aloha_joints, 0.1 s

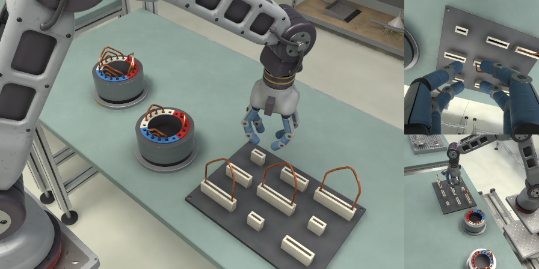R joints 27 25 99 0 56 44, 772 -251 1028, 0 0 -100, 32 -95 0, 25, tips 19 -20 146, 18 21 146, -18 20 146, -18 -20 146. Torso joints 409. Base. Camera 217 -539 1636, 54 46 -71, 66 -75 1
[0.474, 0.439, 1.721, 0.003, 0.984, 0.774, 0.20, 0.019, -0.020, 0.146, 0.018, 0.021, 0.146, -0.018, 0.020, 0.146, -0.018, -0.020, 0.146, 0.409, 0.000, 0.000, 0.000]

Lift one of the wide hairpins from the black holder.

[0.513, 0.489, 1.632, 0.000, 1.016, 0.570, 0.20, 0.019, -0.020, 0.146, 0.018, 0.020, 0.146, -0.018, 0.020, 0.146, -0.018, -0.020, 0.146, 0.409, 0.000, 0.000, 0.000]
